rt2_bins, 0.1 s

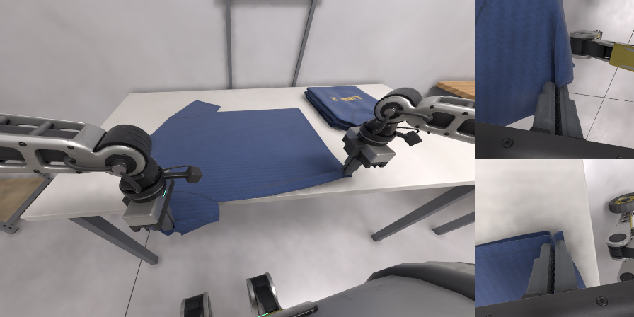R 337 -418 35, 0 0 -100, -99 17 0, 4. L 302 100 37, -11 2 -99, -98 17 11, 3. Base. Head -14 46. Camera 118 -20 404, 68 -17 -72, -25 -97 0

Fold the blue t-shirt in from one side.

0 122 129 128 128 128 128 252 121 129 128 128 130 128 252 128 128 128 128 128
